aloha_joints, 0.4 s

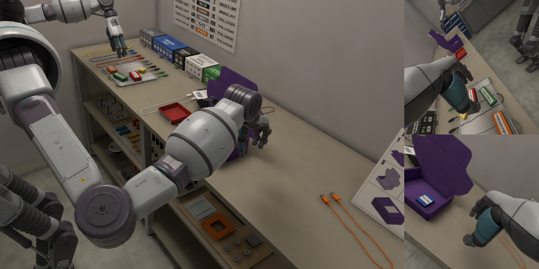R joints 27 69 10 107 72 -71 2, 635 -550 1032, 1 0 -100, 98 21 1, 60, tips 22 18 153, 29 98 155, 6 98 155. L joints 65 71 -37 93 111 -86 -77, 625 465 1004, 7 0 -100, 2 100 0, 69, tips 21 -13 153, 30 -102 154, 6 -103 154. Torso joints 480. Base. Camera -47 -1167 1697, 50 65 -57, 81 -58 6
[1.143, 1.234, -0.639, 1.624, 1.943, -1.499, -1.343, 0.58, 0.021, -0.013, 0.153, 0.030, -0.102, 0.154, 0.006, -0.103, 0.154, 0.466, 1.203, 0.169, 1.874, 1.260, -1.240, 0.029, 0.50, 0.022, 0.018, 0.153, 0.029, 0.098, 0.155, 0.006, 0.098, 0.155, 0.480, 0.000, 0.000, 0.000]

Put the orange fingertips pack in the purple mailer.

[1.007, 1.325, -0.606, 1.534, 2.000, -1.390, -1.632, 0.58, 0.021, -0.013, 0.153, 0.030, -0.102, 0.154, 0.006, -0.103, 0.154, 0.469, 1.205, 0.168, 1.874, 1.261, -1.242, 0.030, 0.50, 0.021, 0.018, 0.153, 0.029, 0.097, 0.155, 0.006, 0.098, 0.155, 0.479, 0.000, 0.000, 0.000]
